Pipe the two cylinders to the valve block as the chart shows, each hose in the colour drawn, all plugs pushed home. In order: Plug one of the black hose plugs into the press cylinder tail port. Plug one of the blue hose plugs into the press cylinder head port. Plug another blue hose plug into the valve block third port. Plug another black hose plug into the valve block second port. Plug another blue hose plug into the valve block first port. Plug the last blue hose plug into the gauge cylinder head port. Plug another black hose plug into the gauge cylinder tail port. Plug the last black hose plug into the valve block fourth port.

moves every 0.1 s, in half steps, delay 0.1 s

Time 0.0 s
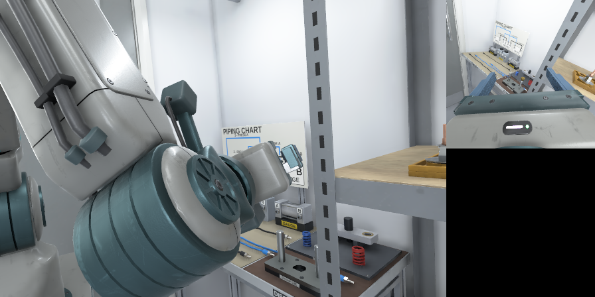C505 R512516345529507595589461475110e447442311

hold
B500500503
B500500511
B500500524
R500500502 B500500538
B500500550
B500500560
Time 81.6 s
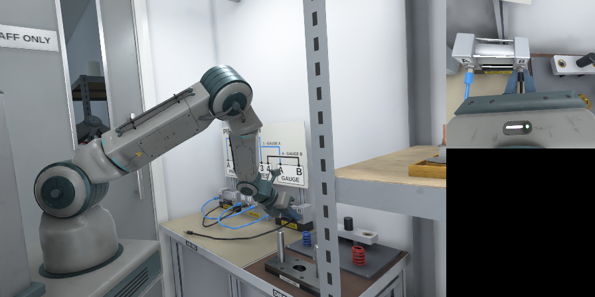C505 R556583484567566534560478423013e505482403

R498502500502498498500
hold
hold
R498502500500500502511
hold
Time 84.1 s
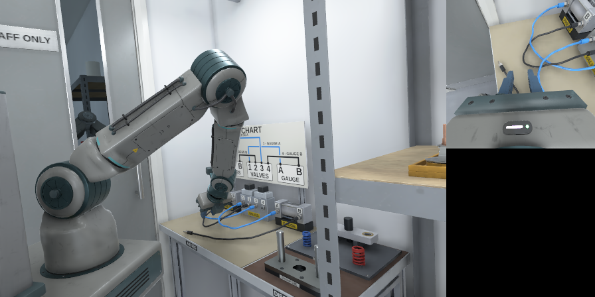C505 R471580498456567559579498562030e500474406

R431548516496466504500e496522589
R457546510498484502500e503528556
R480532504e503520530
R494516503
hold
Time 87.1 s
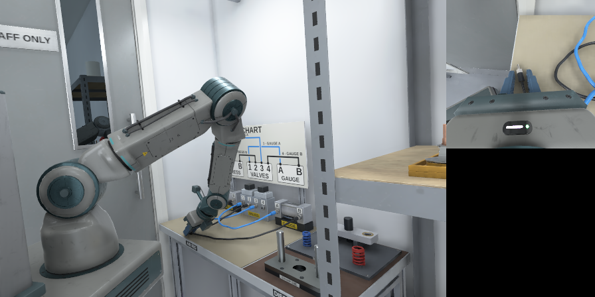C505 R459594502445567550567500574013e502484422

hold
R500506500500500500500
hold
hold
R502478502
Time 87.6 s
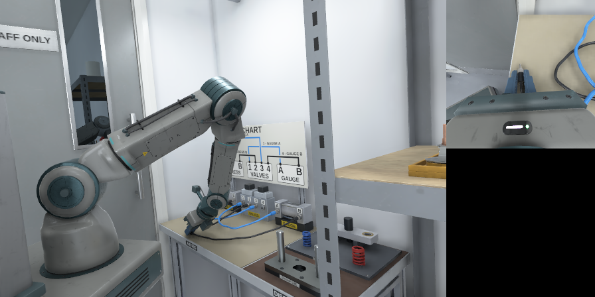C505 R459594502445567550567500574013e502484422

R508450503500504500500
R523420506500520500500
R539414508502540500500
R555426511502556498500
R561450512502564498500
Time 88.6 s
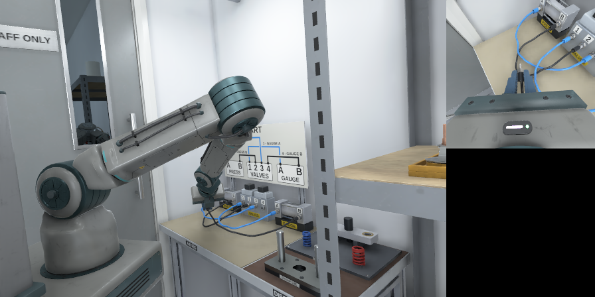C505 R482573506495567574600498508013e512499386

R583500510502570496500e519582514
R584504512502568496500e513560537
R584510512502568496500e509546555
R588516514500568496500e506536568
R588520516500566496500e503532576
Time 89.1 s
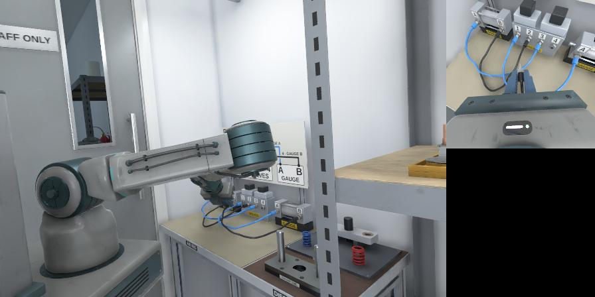C505 R505574509542566562584496446013e515514394

R586526518498558496500e499530576
R578534521498546496500e498530564
R560536521500526496500e498530542
R542532518500510498500
R521520512
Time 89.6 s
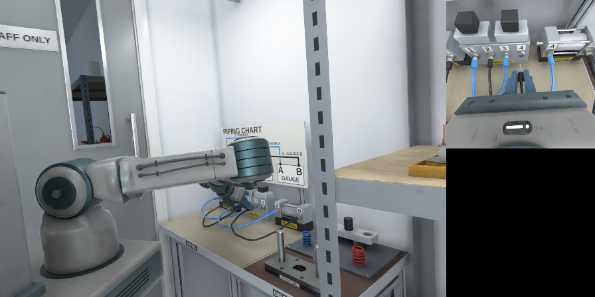C505 R523582513561566544562495422013e515521406

hold
hold
hold
hold
R507498505
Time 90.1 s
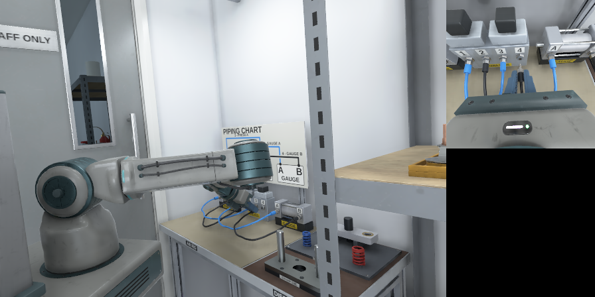C505 R524583514561566544562495422013e515522407

R515496509
R517498510
R513498509
R511500509
R511500509
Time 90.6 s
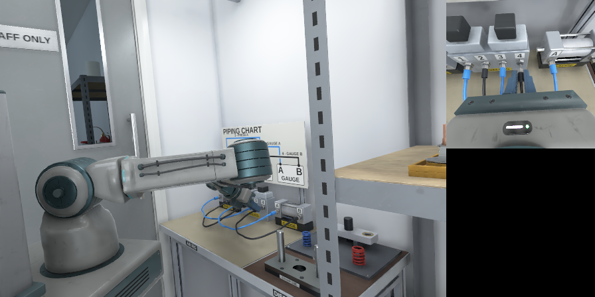C505 R527582516561566544562495422013e515521408

R509498507
hold
hold
R513500509
R519500514e500508502
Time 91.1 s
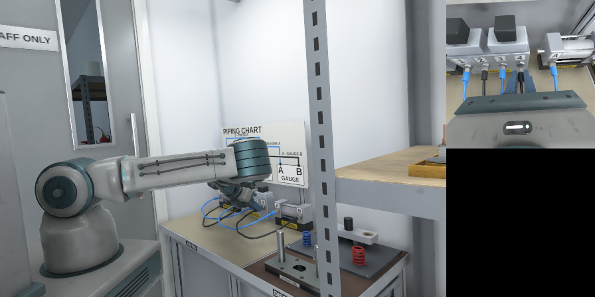C505 R528582517560567543562495422013e515521409

R524500516502500498500
R526502518504500496500
R524502516
hold
hold
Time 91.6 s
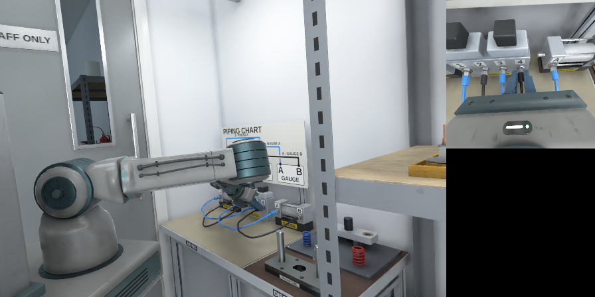C505 R529582518560567544562495422013e514522410

R511500509
R507500505502500498500
R502500502502500500500
R500500500500500500500
R498500500
R498500500500500500500
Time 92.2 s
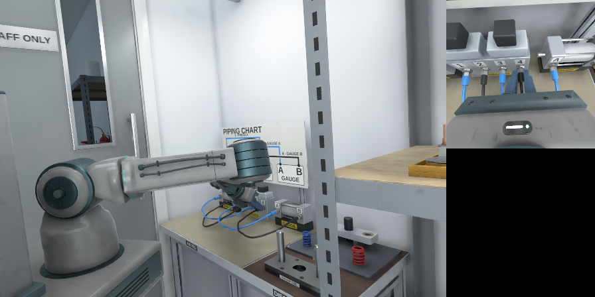C505 R529582518560567544562495422013e514521410

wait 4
R496500498
hold
hold
R500498500500500500500
hold
hold
hold
R498500500500500500511
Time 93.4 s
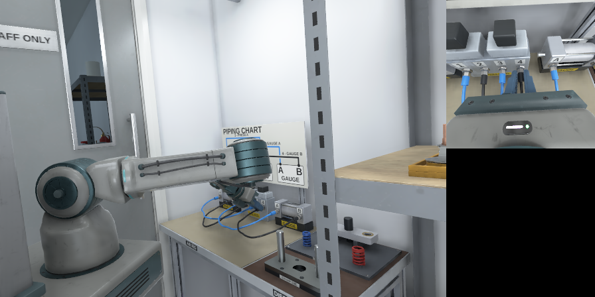C505 R529582518560567544562495422013e514521409

hold
hold
hold
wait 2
R500498498500500500503
R493478495
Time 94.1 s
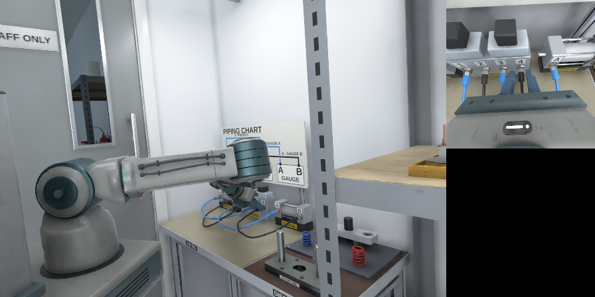C505 R529582518560567544562495422027e514521410

R485452491500500500523e499472492
R472426484502500502500e499460484
R464416479e498450476
R464426479502500502500e496452480
R468446485502500502500e497464484
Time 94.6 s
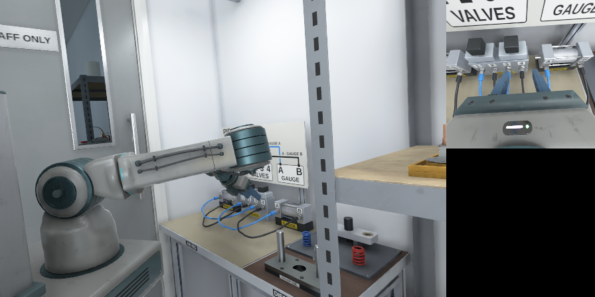C505 R522566514560567545563496422050e514511405

R483472492e499484490
R494488497e500494496
hold
hold
R500500500
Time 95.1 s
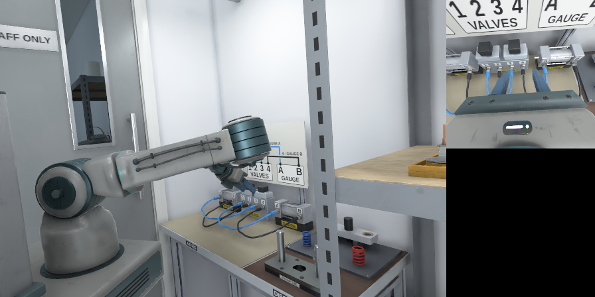C505 R520563513559567545562497422050e514509404

hold
hold
R502500500
hold
R502500500
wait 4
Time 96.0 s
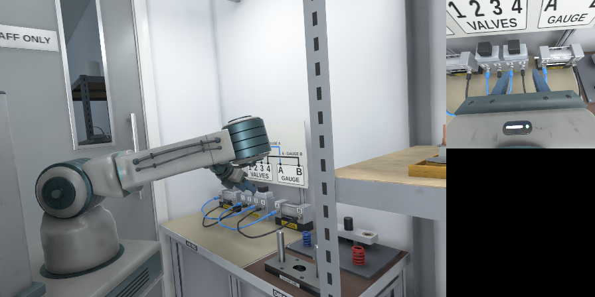C505 R520563513559567545562497422050e514509404

hold
hold
hold
hold
hold
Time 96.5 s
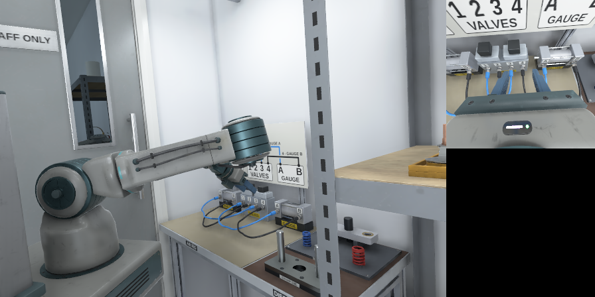C505 R520563513559567545562497422050e514509404

done
